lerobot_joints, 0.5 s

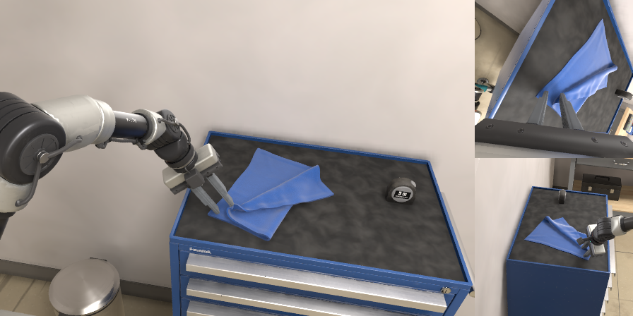R joints -48 25 22 100 -49 43 -13, 364 495 990, 49 19 -85, 79 31 53, 29. Torso joints 143. Camera 473 -273 1721, -8 79 -60, 99 15 6
{"j1.pos": -47.6, "j2.pos": 25.4, "j3.pos": 21.8, "j4.pos": 100.0, "j5.pos": -49.0, "j6.pos": 42.5, "j7.pos": -12.6, "grip.pos": 23, "t1.pos": 143.0}

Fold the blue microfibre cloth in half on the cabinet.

{"j1.pos": -45.9, "j2.pos": 19.6, "j3.pos": 24.5, "j4.pos": 98.9, "j5.pos": -42.3, "j6.pos": 46.8, "j7.pos": -16.0, "grip.pos": 26, "t1.pos": 142.9}
